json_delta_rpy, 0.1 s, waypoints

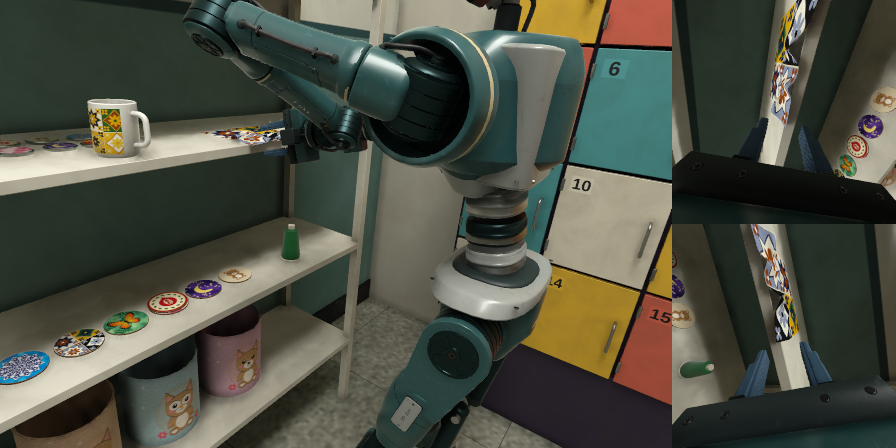R 477 -90 1116, 95 21 -24, 24 0 97, 44. L 473 88 1116, 96 3 -26, -26 2 -96, 44. Camera -219 771 1302, 54 -76 -36, -79 -60 7

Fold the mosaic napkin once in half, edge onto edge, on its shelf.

{"right": {"position": {"x": -0.2, "y": 0.1, "z": 0.1}, "rotation": {"roll": 0.0, "pitch": 0.0, "yaw": 0.1}}, "left": {"position": {"x": 0.8, "y": 0.4, "z": -1.7}, "rotation": {"roll": -0.8, "pitch": -0.5, "yaw": 0.9}}}
